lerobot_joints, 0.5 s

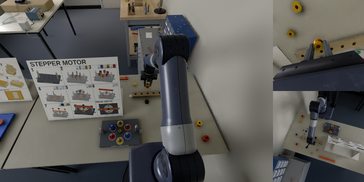R joints -3 57 71 0 52 3, 595 32 62, 0 0 -100, 0 -100 0, 30. Torso joints 590. Base. Head -3 53. Camera 16 149 758, 60 -4 -80, -6 -100 0
{"j1.pos": -3.3, "j2.pos": 57.2, "j3.pos": 71.1, "j4.pos": 0.2, "j5.pos": 51.8, "j6.pos": 3.0, "grip.pos": 27, "t1.pos": 590.5, "forward.pos": 0.0, "left.pos": 0.0, "turn_left.pos": 0.0, "pan.pos": -3.5, "tilt.pos": 52.9}

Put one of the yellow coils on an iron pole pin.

{"j1.pos": -9.3, "j2.pos": 43.3, "j3.pos": 94.8, "j4.pos": 0.3, "j5.pos": 42.2, "j6.pos": 8.9, "grip.pos": 18, "t1.pos": 590.4, "forward.pos": 0.1, "left.pos": 0.0, "turn_left.pos": 0.0, "pan.pos": -3.4, "tilt.pos": 52.9}
